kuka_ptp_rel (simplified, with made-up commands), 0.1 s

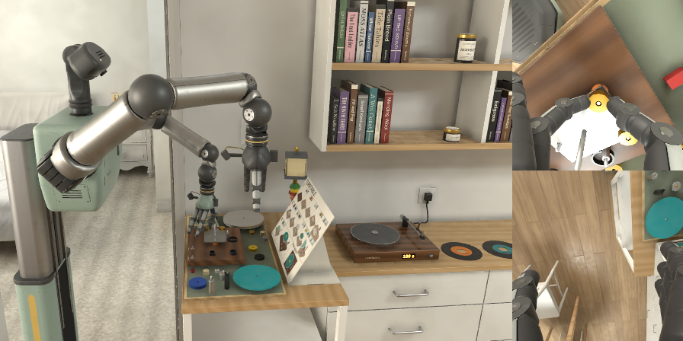R joints 133 25 -121 85 -84 38 52, 571 -198 453, 0 0 -100, 0 100 0, 126, tips 0 -75 145, 23 74 147, 0 74 147, -23 74 147. L joints 71 75 -97 108 -66 -10 -5, 395 412 75, -2 -4 -100, 59 81 -5, 17, tips 0 19 144, 23 -86 142, 0 -15 145, -23 -88 140. Torso joints 830. Base. Camera 519 -1476 954, 4 95 -32, 100 -3 2

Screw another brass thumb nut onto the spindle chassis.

L: PTP_REL {A1 0.10, A2 -0.23, A3 0.01, A4 -0.09, A5 -0.43, A6 -0.04, A7 -1.92}
L: GRIP(1.3)
